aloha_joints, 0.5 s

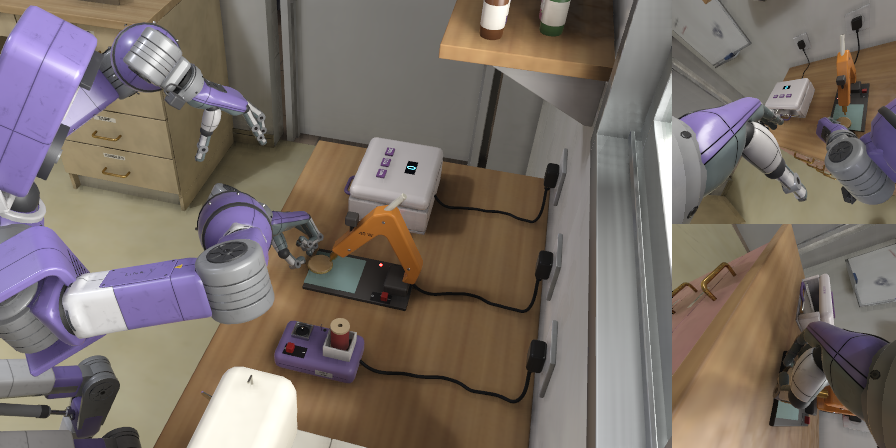R joints -36 147 65 116 -138 77 -127, 592 -121 11, 31 -53 -79, 87 49 1, 4, tips 18 32 106, 18 60 107, 6 43 74, -10 40 66. L joints 143 17 -62 103 73 -115 77, 497 -7 243, 0 0 -100, -100 0 0, 96, tips 15 12 123, 21 -106 124, 4 -106 125, -13 -107 122. Torso joints 235. Camera 173 -974 947, 37 65 -66, 88 -48 1
[2.495, 0.301, -1.074, 1.805, 1.274, -2.003, 1.347, 1.00, 0.015, 0.012, 0.123, 0.021, -0.106, 0.124, 0.004, -0.106, 0.125, -0.013, -0.107, 0.122, -0.630, 2.562, 1.141, 2.033, -2.404, 1.343, -2.217, 0.05, 0.018, 0.032, 0.106, 0.018, 0.060, 0.107, 0.006, 0.043, 0.074, -0.010, 0.040, 0.066, 0.235]

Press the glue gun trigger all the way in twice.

[2.495, 0.300, -1.074, 1.805, 1.274, -2.003, 1.347, 1.00, 0.015, 0.012, 0.123, 0.021, -0.106, 0.124, 0.004, -0.106, 0.125, -0.013, -0.107, 0.122, -0.625, 2.546, 1.133, 2.024, -2.405, 1.322, -2.233, 0.06, 0.018, 0.032, 0.106, 0.018, 0.062, 0.107, 0.006, 0.044, 0.074, -0.010, 0.040, 0.066, 0.235]
